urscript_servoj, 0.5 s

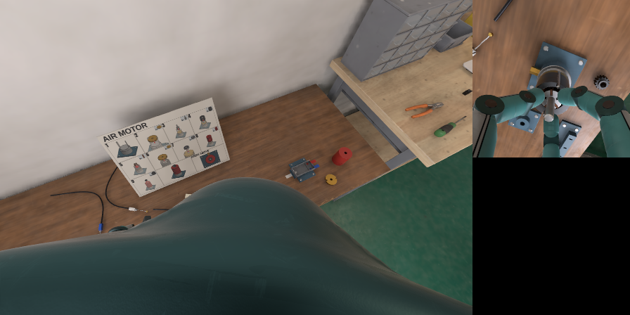R joints -104 3 110 -43 -99 -112, 78 343 109, 5 6 -100, -91 -41 -7, 23, tips 0 -18 153, 15 9 152, -21 12 153. Torso joints 727. Base. Camera 91 9 840, 44 6 -90, 14 -99 0
servoj([-1.8202, 0.0601, 1.9197, -0.7562, -1.7234, -1.9480])
rq_move(216)
set_thumb([0.000, -0.018, 0.153])
set_index([0.015, 0.009, 0.152])
set_middle([-0.021, 0.012, 0.153])
set_torso([0.727])
set_base([0.000, 0.000, 0.0000])

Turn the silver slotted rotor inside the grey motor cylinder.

servoj([-1.7930, 0.1500, 1.8425, -0.7527, -1.9008, -1.8358])
set_index([0.015, 0.008, 0.152])
set_middle([-0.020, 0.012, 0.152])
set_base([0.000, 0.000, -0.0001])
